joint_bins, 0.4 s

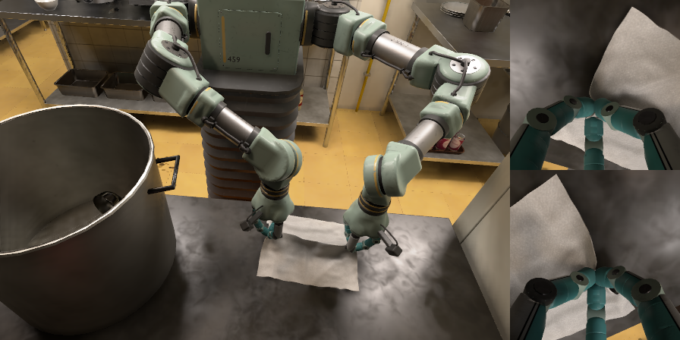R joints 97 -9 -121 70 -92 74 27, 507 97 48, 0 0 -100, -91 -42 0, 0, tips 0 -7 147, 6 4 147, -8 6 147. L joints 92 47 -111 92 -114 83 -14, 525 299 46, 0 0 -100, 82 -57 0, 1, tips 0 6 147, 7 -4 147, -9 -6 146. Torso joints 446. Camera 960 82 693, -72 -4 -70, -9 100 3

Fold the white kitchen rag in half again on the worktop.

133 129 130 130 130 132 126 80 128 128 128 128 128 128 128 128 128 134 129 129 129 130 134 125 74 128 128 128 128 128 128 128 128 128 128
